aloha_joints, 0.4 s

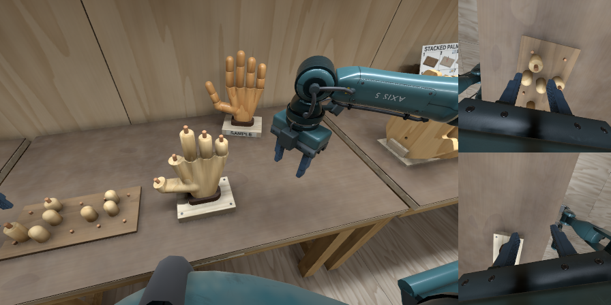R joints 90 59 -88 118 -89 92 -57, 399 -240 201, 0 0 -100, -91 -42 0, 56. L joints 105 66 -123 84 -81 72 105, 472 444 126, 0 -1 -100, 100 -2 0, 45. Torso joints 473. Base. Camera 109 -20 555, 70 -17 -69, -24 -97 0
[1.831, 1.144, -2.139, 1.474, -1.421, 1.254, 1.831, 0.41, 1.572, 1.034, -1.534, 2.053, -1.550, 1.603, -0.990, 0.51, 0.473, 0.000, 0.000, 0.000]

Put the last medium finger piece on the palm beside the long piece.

[1.787, 1.138, -2.142, 1.442, -1.424, 1.213, 1.809, 0.41, 1.572, 1.033, -1.534, 2.053, -1.550, 1.603, -0.990, 0.51, 0.473, 0.000, 0.000, 0.000]
